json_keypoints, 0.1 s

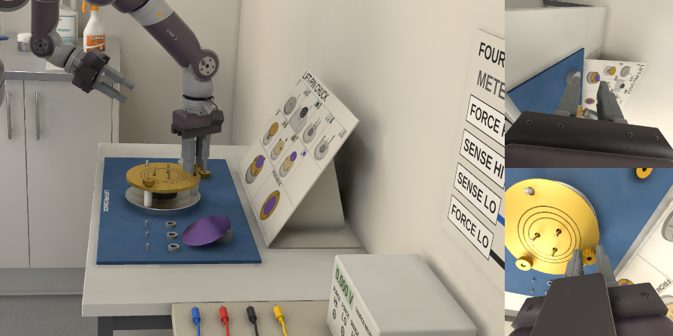R 544 -6 92, 1 0 -100, 86 51 1, 23. L 399 318 161, 86 -23 -45, 44 -11 89, 30. Base. Camera 384 -1461 642, 18 92 -35, 98 -16 8
{"right": {"points": [542.9, -6.4, 211.7, 525.3, -16.9, 91.5, 562.4, 5.2, 91.9]}, "left": {"points": [295.3, 345.1, 215.5, 409.8, 315.4, 183.5, 387.9, 320.7, 139.0]}, "base": [0.0, 0.0, 0.000]}

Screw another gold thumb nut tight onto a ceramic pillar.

{"right": {"points": [542.7, -6.6, 205.7, 527.2, -15.2, 85.6, 559.9, 2.7, 85.9]}, "left": {"points": [295.0, 345.0, 215.6, 409.6, 315.3, 183.5, 387.6, 320.6, 139.1]}, "base": [-0.1, -0.1, 0.000]}
